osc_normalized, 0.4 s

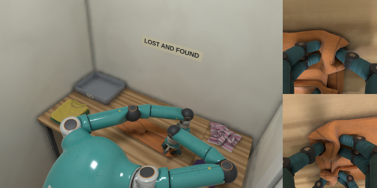R 442 -178 819, 22 6 -97, -1 100 6, 24, tips 0 -18 142, 12 23 144, -12 22 144. L 546 -177 817, 3 6 -100, 0 -100 -6, 23, tips 0 18 142, 12 -22 144, -12 -23 145. Base. Camera -328 -466 1885, 65 44 -63, 58 -81 4

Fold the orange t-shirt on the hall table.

[0.001, 0.026, -0.009, 0.000, 0.000, 0.000, 0.43, 0.000, -0.099, 0.040, 0.000, 0.074, 0.028, 0.000, 0.064, 0.025, -0.004, 0.030, -0.009, 0.000, 0.000, 0.000, 0.70, 0.000, 0.059, 0.033, 0.000, -0.032, 0.022, 0.000, -0.032, 0.017, 0.000, 0.000, 0.000]
